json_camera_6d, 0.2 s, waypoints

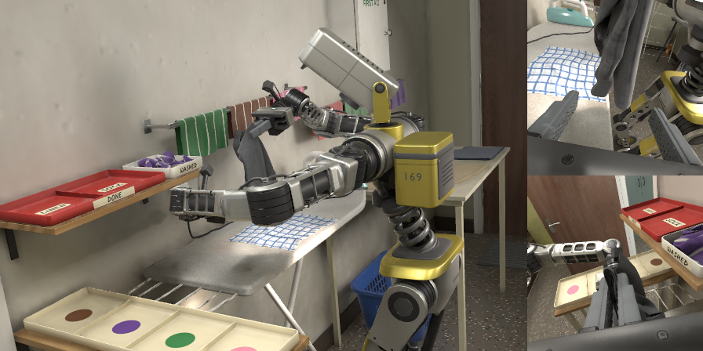R -33 -111 1591, -61 49 -62, -74 -8 67, 8. L -51 84 1567, 67 11 74, 73 9 -68, 85. Base. Camera 1513, -10 -97 -24
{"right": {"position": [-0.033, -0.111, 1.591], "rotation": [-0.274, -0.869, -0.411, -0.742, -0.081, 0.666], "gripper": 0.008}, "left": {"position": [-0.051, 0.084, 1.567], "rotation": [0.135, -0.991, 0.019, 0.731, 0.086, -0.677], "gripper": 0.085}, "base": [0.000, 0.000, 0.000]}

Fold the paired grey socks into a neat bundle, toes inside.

{"right": {"position": [-0.033, -0.112, 1.591], "rotation": [-0.272, -0.869, -0.413, -0.743, -0.082, 0.664], "gripper": 0.006}, "left": {"position": [-0.033, 0.080, 1.588], "rotation": [0.143, -0.990, 0.012, 0.710, 0.094, -0.698], "gripper": 0.085}, "base": [0.000, 0.000, 0.000]}
